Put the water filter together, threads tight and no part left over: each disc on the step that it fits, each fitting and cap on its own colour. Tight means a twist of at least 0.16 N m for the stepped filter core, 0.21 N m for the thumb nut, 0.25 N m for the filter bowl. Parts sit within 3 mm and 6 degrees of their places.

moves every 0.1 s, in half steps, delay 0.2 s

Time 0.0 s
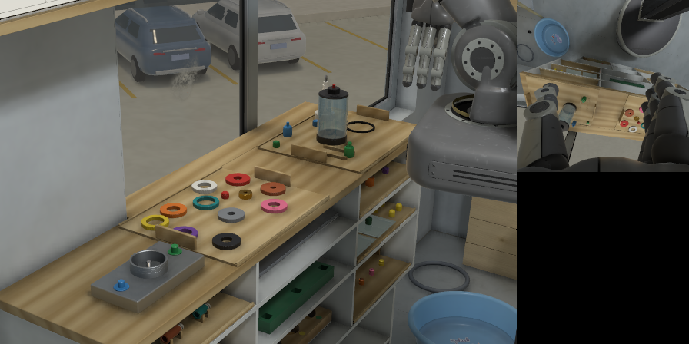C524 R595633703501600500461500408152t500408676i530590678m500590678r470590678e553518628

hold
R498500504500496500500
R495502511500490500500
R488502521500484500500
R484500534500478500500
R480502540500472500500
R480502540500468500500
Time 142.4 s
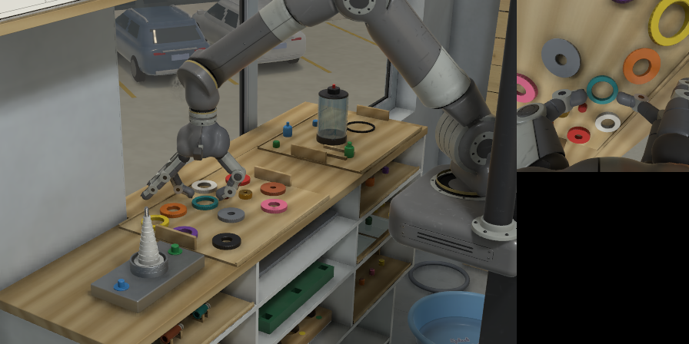C524 R470698671500600499401500511046t500463658i530623659m500532660r470623658e548578638

Rt500503500m500495500
Rt500505500m500495500
Rt500506500m500495500
Rm500495500
Rt500505500m500495500
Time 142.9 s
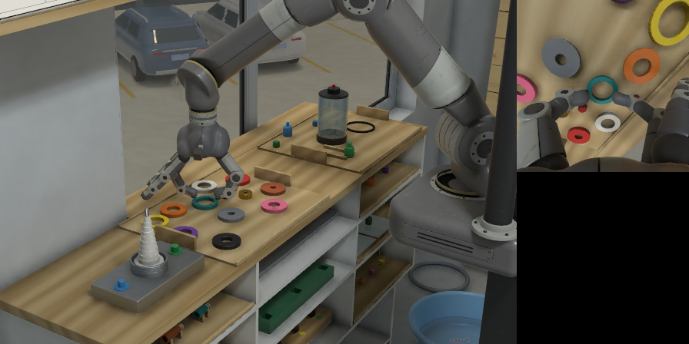C524 R470698671500600499401500511034t500467658i530623659m500525660r470623658e548578638

Rt500504500m500495500
Rt500504500m500495500
Rt500504499m500495500
Rt500505499m500495500
Rt500505500m500495500
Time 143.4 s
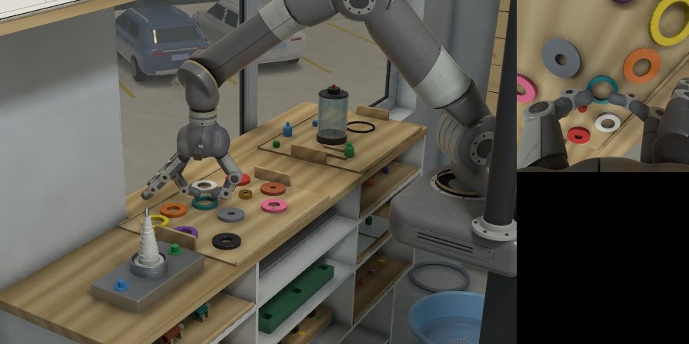C524 R470698671500600499401500511019t500474659i530623659m500517660r470623658e548577638

Rt500505500m500495500
Rt500505500m500495500
Rt500505500m500495500
Rt500505500
Rt500505500
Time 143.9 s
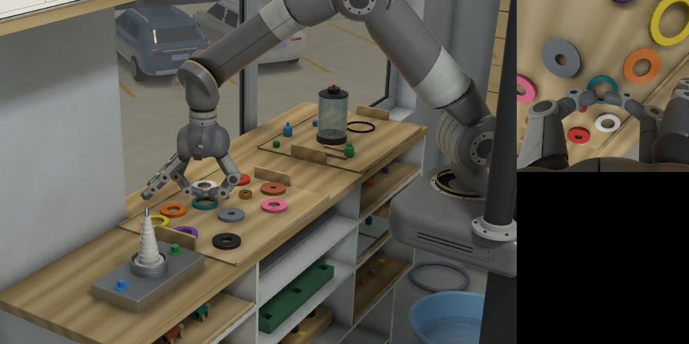C524 R470698671500600499401500511006t500481658i530623659m500510660r470623658e548577638

Rt500505499
R500502500t500505499
R500504500t500505499
R502504500t500500499
R502504500t500502499i500500499m500496498r500500499
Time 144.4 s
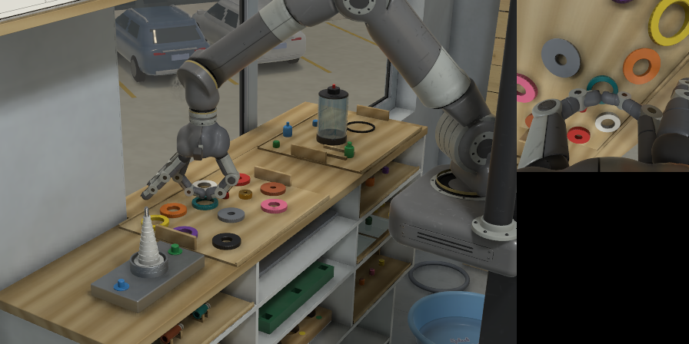C524 R470698671500600499401500511000t500486658i530623659m500507660r470623658e548578638

Rt500503497i500497503m500493496r500497503
R500502502t500505497i500493506m500491495r500493506
R500504502i500492506r500492506
R500504500i500491506m500493496r500491507
Ri500493505r500493505
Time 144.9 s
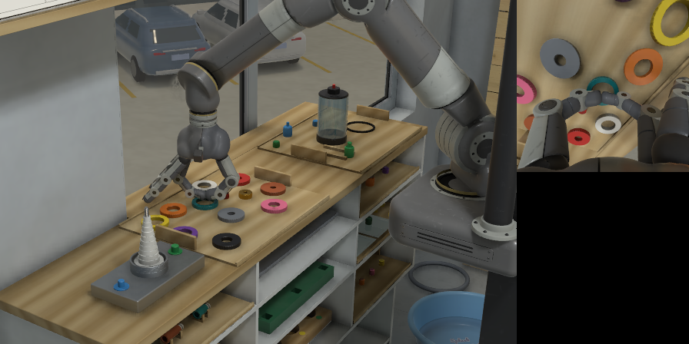C524 R471699671500600499401500511000t500487658i530619662m500506660r470619662e547578638

Ri500492505r500493504
R500500500i500492505r500496502
Ri500492505r500495503
Ri500492505r500493504
R500500500500500500500r500493504
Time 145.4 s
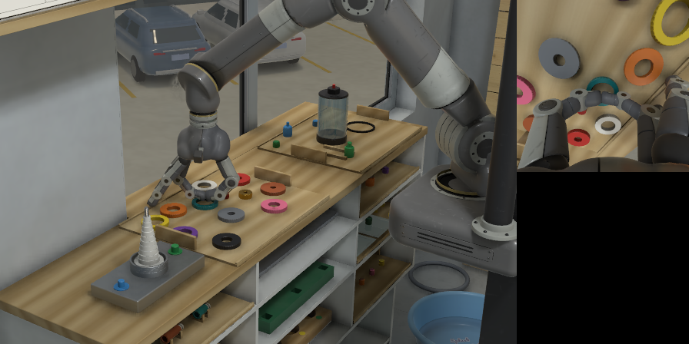C524 R470700671500600499401500512000t500487658i530609669m500506660r470607670e547578638

R500498500
R502496500r500497502
R502488500r500497501
R502482500500500498500
R500478502i500499500r500499500
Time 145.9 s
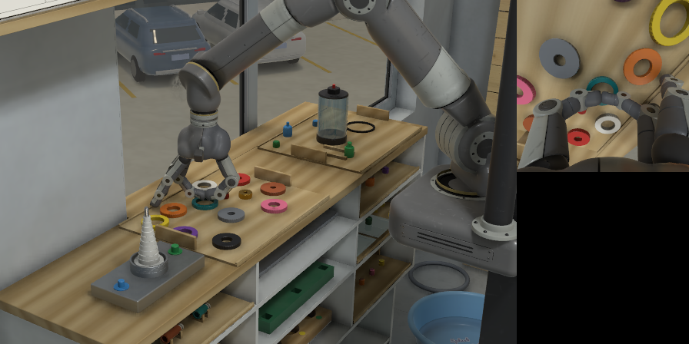C524 R470699671499600499401499512000t500487658i530603673m500506660r470600674e548577638

R496476502r500497501
R498476502i500499500
R500480500i500497501
R500486500i500496502
R500490500i500496502
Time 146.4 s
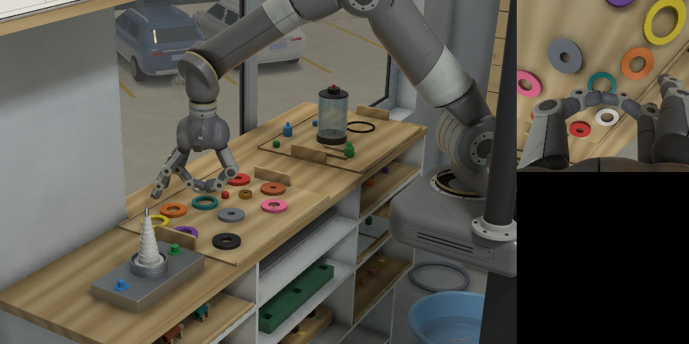C524 R470693671500600499401500511000t500487658i530600674m500506660r470596676e550576638

Ri500496501
hold
Ri500499500
hold
Rt500504498
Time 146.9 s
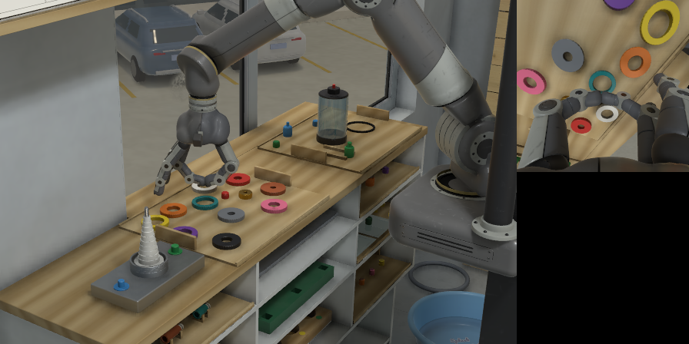C524 R470691671500600499401500512000t500487658i530594676m500506660r470595676e551575638

Rt500498504i500505498m500503506r500504498
Rt500472520i500513493m500531520r500515492
Rt500440523i500517491m500564522r500521488
Rt500431514i500521487m500569513r500517489
Rt500445501i500516489m500556499r500516489
Rt500468495i500512490r500511491
Rt500485496i500507494m500514496
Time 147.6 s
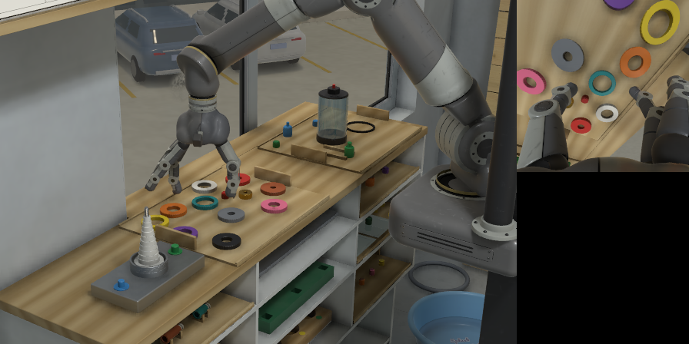C524 R470691671500600499401500512115t500431682i530616665m500569683r470615665e551575639

Rr500504497
Rt500501499m500497500
Rt500510499m500488500
R502502500
R502504500t500509499m500490499
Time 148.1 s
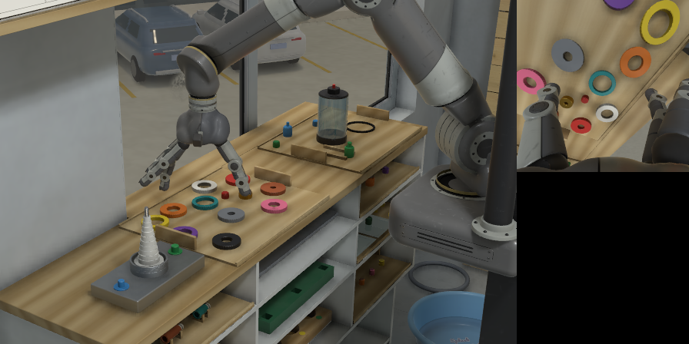C524 R470691671500600499401500512152t500411677i530625657m500587679r470625656e551575638

R500504498t500508499m500490499
R500506500t500507499m500489499
R502508500t500507500m500488500
R502508500t500507499m500487500
R500506500t500507500m500487501
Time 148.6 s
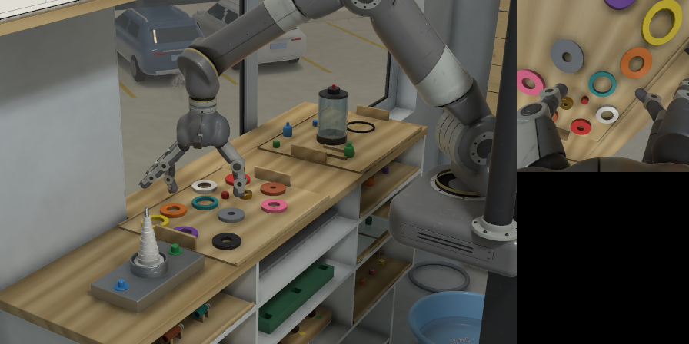C524 R470692671500600499401500512120t500425676i530625657m500568678r470625657e551575638

R500506500t500508500m500488500
R500506500t500508500m500488500
R502506500t500509500m500488500
R500504500t500509500m500495500
R500504500t500510500m500495500
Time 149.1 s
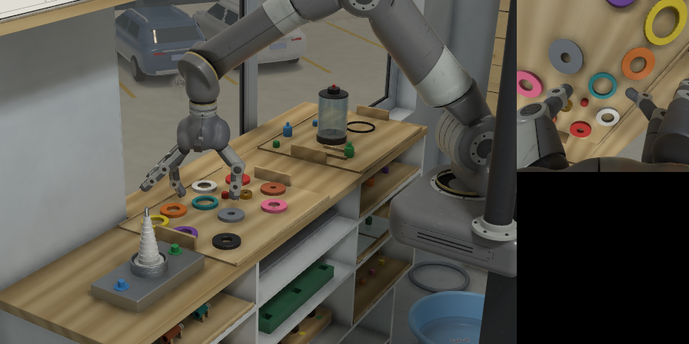C524 R471694671500600499401500512091t500435676i530625657m500550678r470625657e550576638

Rt500510500m500498500
Rt500510500
Rt500510500
Rt500501500i500499501m500495500r500499501
Rt500502500i500499500m500499500r500499500
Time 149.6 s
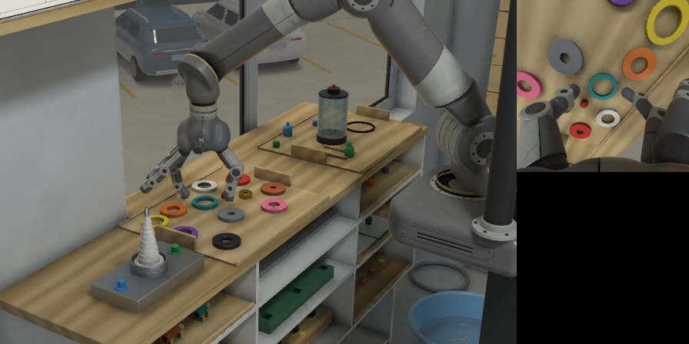C524 R471695671500600499401500512073t500448676i530625657m500544678r470625657e550576638

Rt500502500m500497500
R500502502t500504500i500501499m500502500r500501499
R500504502i500503497r500503497
R500506502i500503497r500503497
R500508502i500505496r500505496
